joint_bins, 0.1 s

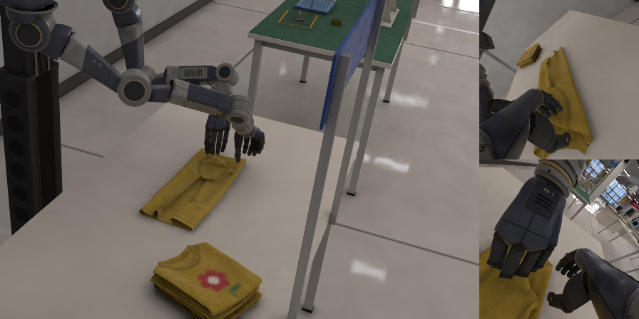R joints -26 65 -13 11 48 -60 -72, 570 164 61, 0 0 -100, 5 100 0, 44, tips 15 17 124, 21 76 125, 4 76 125, -13 77 122, -28 78 109. L joints 19 19 -9 84 40 -97 -79, 455 175 50, 0 0 -100, -25 97 -1, 44, tips 15 -17 124, 21 -77 126, 4 -76 126, -13 -77 121, -27 -79 109. Torso joints 645. Base. Camera 1145 -1489 1051, -29 82 -50, 91 39 11

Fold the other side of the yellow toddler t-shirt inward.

127 130 128 125 128 130 127 118 128 128 128 128 128 128 128 128 128 128 128 128 128 128 128 128 128 128 128 128 128 128 119 128 128 128 128 128 128 128 128 128 128 128 128 128 128 128 128 128 128 128
